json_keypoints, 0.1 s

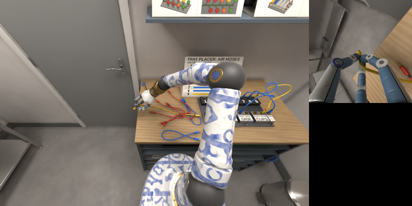R 511 256 114, -2 65 -76, 2 -76 -65, 4, tips 0 -11 149, 6 5 147, -6 8 147. Base. Head 0 50. Camera 17 151 733, 64 0 -77, 0 -100 0
{"arm": {"points": [513.4, 177.9, 204.9, 511.0, 265.2, 121.8, 511.5, 247.2, 106.3], "thumb": [0.0, -11.4, 148.9], "index": [6.3, 4.9, 146.5], "middle": [-6.0, 8.3, 147.3]}, "base": [0.0, 0.0, 0.000], "head": [0.000, 0.873]}

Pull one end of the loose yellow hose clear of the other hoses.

{"arm": {"points": [513.4, 195.1, 192.3, 511.0, 283.6, 110.7, 511.4, 268.9, 97.2], "thumb": [0.0, -8.2, 147.5], "index": [0.1, -1.2, 142.2], "middle": [-5.1, 6.6, 146.9]}, "base": [0.0, 0.1, 0.000]}
